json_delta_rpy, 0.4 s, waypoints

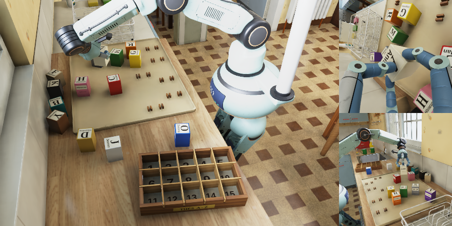R 578 -146 178, -32 -73 -60, 27 54 -80, 29, tips 0 -8 136, 30 4 144, -30 4 144. Base. Camera 578 895 764, -20 -70 -68, -96 27 0

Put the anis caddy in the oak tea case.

{"arm": {"position": {"x": 0.0, "y": 0.3, "z": 0.3}, "grip": 0.10, "thumb": {"thumb_x": 0.0, "thumb_y": 0.7, "thumb_z": -0.2}, "index": {"index_x": -36.0, "index_y": -6.1, "index_z": -18.0}, "middle": {"middle_x": 37.0, "middle_y": -5.1, "middle_z": -18.0}}, "base": {"forward": 0.0, "left": 65.8, "turn_left": 0.0}}
